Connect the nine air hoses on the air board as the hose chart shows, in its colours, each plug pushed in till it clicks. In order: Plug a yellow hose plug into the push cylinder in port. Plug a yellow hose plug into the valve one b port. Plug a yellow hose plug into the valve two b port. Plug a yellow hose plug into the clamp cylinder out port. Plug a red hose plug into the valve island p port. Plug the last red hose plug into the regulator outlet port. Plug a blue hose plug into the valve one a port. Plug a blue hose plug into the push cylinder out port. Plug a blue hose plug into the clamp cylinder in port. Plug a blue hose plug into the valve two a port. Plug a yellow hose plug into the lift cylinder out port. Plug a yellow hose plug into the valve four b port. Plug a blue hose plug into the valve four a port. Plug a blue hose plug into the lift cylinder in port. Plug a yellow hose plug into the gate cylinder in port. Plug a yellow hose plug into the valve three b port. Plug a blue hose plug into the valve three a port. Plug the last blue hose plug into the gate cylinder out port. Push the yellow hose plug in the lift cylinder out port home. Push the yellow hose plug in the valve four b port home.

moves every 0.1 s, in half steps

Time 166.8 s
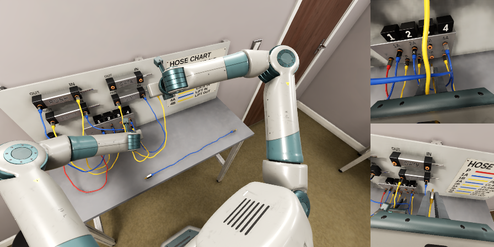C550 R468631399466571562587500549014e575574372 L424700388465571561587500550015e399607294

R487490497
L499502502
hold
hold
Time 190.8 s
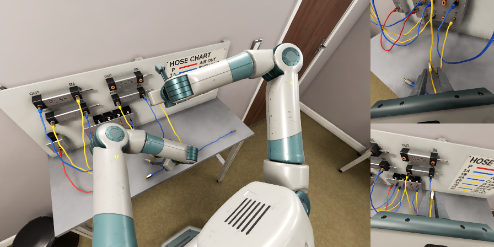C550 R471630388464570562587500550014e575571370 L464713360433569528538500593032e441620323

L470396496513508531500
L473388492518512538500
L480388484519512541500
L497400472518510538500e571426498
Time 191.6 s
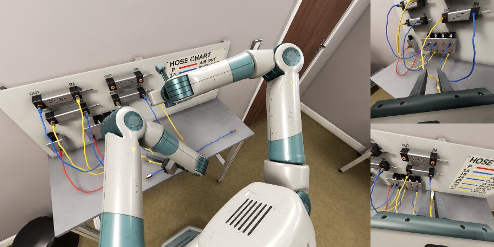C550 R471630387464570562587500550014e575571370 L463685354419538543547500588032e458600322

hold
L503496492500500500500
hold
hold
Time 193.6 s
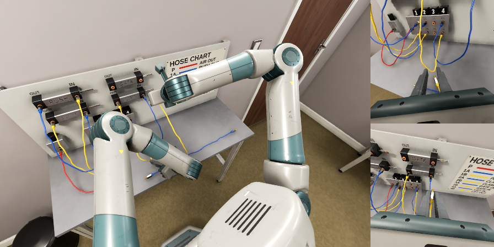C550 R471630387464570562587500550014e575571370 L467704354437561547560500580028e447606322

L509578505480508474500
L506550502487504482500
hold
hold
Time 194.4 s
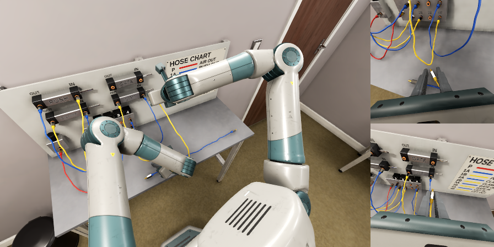C550 R471630387464570562587500550014e575571370 L468712355445571544562500579028e440612321

hold
L497508500500492500500
L495516503500484500500
L495528503500482500500
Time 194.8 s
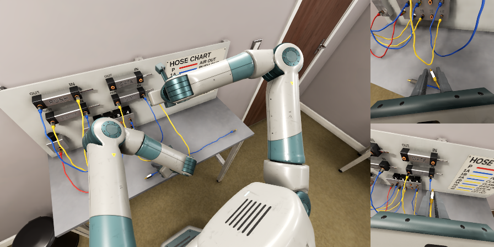C550 R471630387464570562587500550014e575571370 L468714356443571541558500582028e440613321

L496534502500486500500
L498534499500492500500
L500530497
L500518497
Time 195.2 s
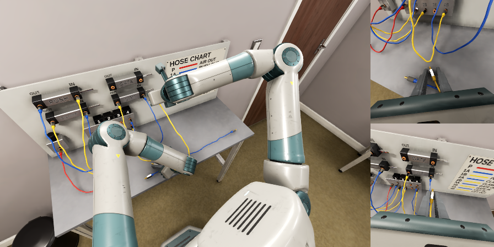C550 R471630388464570562587500550014e575571370 L467719356440571538554500584028e442618323

hold
L500504497498500499472
hold
hold
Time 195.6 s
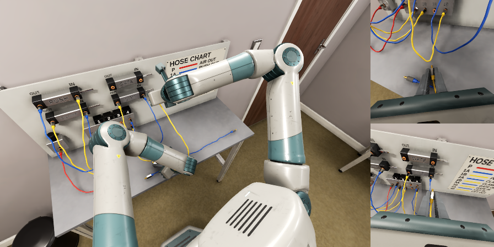C550 R471630387464570562587500550014e575571370 L467719356441571538554500584014e442619323

hold
hold
hold
hold
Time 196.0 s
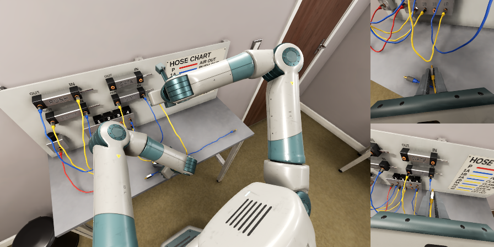C550 R471630387464570562587500550014e575571370 L467719356441571538554500584014e442619323

hold
hold
L498486493
L497466488500504500500
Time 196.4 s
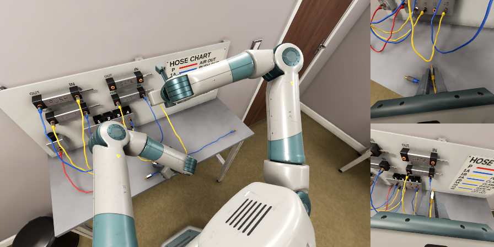C550 R471630388464570562587500550014e575571370 L467719356441571537554500584014e442619323

L488436473501512498500
L478414457501520498500
L458410444500528500500
L440416437500536500500
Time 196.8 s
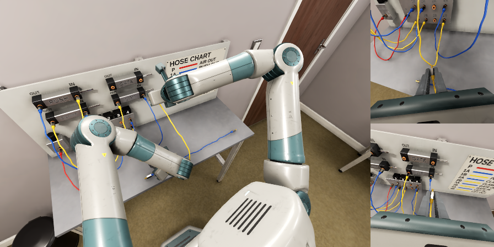C550 R471630387464570562587500550014e575571370 L463706349446571545564499577014e435608318

L422430440499540502500
R497498500 L413440449500542500500e376424399
R494496508 L407450466500542500500e369434382
R492496517 L403456487500540500500e364448366
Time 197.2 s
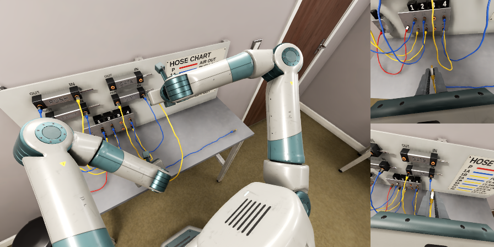C550 R470630388464570562587500550014e575571370 L449697342458571556580499560014e416595303

R493498522 L407462523500530500500e363490370
R492498527 L415468558500520500500e376528389
R492500527 L425478588e413538426
R492500529 L434490608
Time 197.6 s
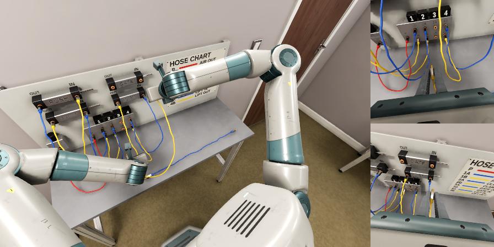C550 R469630393465570562587500550014e575573371 L435692352465572560586500551014e397595284

R493500528 L449502618502502501500
R493498528 L461512623
R493498528e493506505 L473526624
R491498524 L480534622
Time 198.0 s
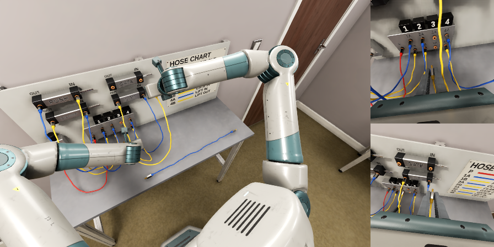C550 R467630397465570562587500550014e574574372 L428695372465572560586500550014e396599286

R493498518 L480542615
L479540603e527544550
L479530578e521536537
L484520552e514524524
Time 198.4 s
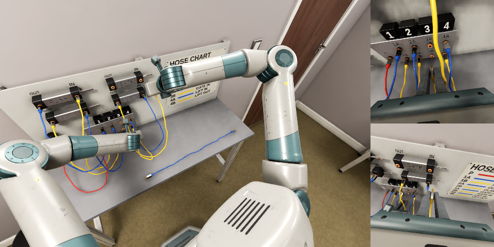C550 R466630400464570562587500550014e574574372 L424701388465572560586500550014e400606294

L492508527e507516513
Le505512509
hold
hold
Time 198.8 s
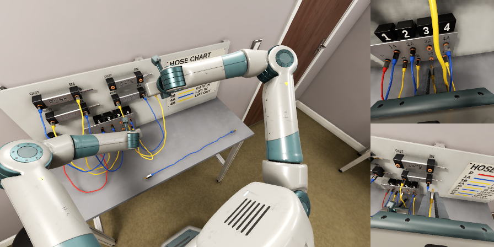C550 R466630399464570562587500550014e574574372 L423702390465571561586500550014e401608295

hold
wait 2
R501498498 L503498500
hold
hold
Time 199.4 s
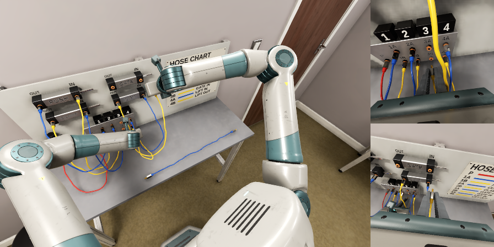C550 R466630399464570562587500550014e574574372 L423702390465571561586500550014e401608295

hold
hold
L498496506
L493494515
L490492523
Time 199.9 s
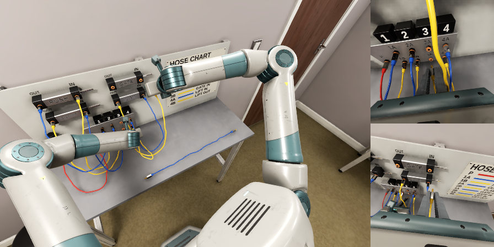C550 R466630400464570562587500550014e574574372 L423702392465571561586500550014e401608296

L488494524
L489494520
L489496517
L493496512
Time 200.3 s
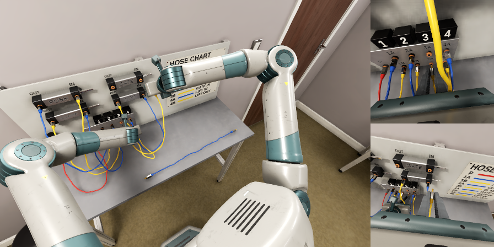C550 R466630400464570562587500550014e574574372 L421701395465571561586500550014e402608296

L494498511
hold
hold
hold
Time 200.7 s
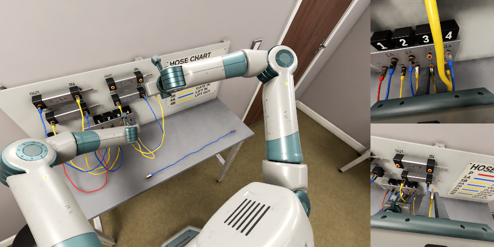C550 R466630399464570562587500550014e574574372 L420701397465572560586500550014e402608297

hold
L495494509
L492494517
L490494523
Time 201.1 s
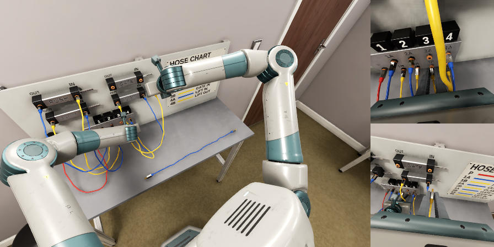C550 R466630399464570562587500550014e574574372 L419701398465572560586500550014e402609297

L488494524e501516506
hold
L491496518504502501500
hold
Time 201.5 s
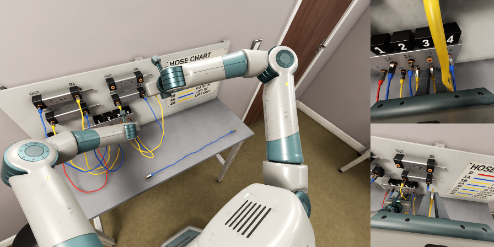C550 R466630399464570562587500550014e574575372 L419701399466573559586500550014e402610297

hold
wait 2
L495496509
L498496506504500501514
L498496506504500501513
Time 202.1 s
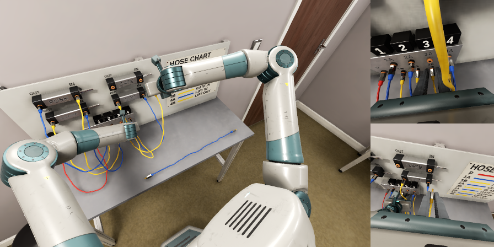C550 R466630400464570562587500550014e574575372 L418701400466572560587500550028e402610297

hold
hold
L505492491
L509480479502500501500
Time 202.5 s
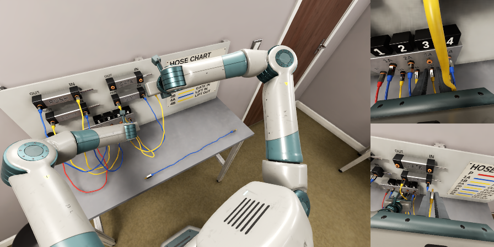C550 R466630400464570562587500550014e574574372 L418701400466572561587499550027e402610297

L516464467
R500498500 L527442447
L536422432
R497496500 L542410421
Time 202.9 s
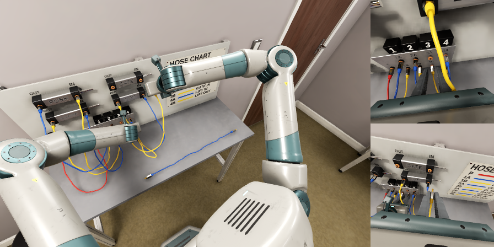C550 R466630400464570562587500550014e574574372 L423692392465571561587499550027e400604293

R496496499 L543406417
R493494502 L545408415500498500500
R492494504 L546408417500496500500e512422463
R489494504 L548410418499492502500
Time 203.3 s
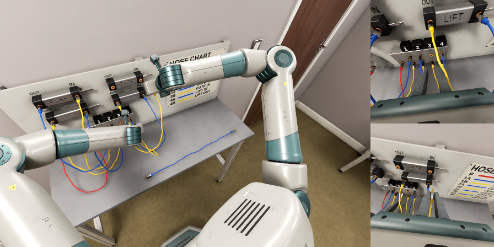C550 R465630401465570562587500550014e573574372 L430677379465571561586499551027e399592286

R489494504 L549408416497486500500
R481492511 L550410412497478500500
R473490517 L552416409497472500500
R464492525 L554436410499468502500
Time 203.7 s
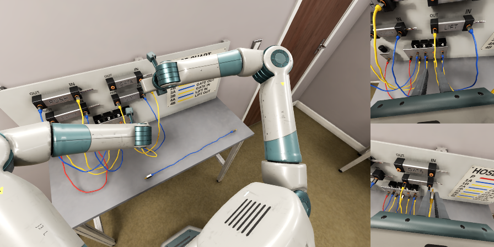C550 R462628403465570562587500550014e570575372 L439663365458571556580499560027e405579282

R463496530 L552462416499470502500e563446514
R468500531 L540486437500476500500
R476502527 L526500462500484500500
R486502517
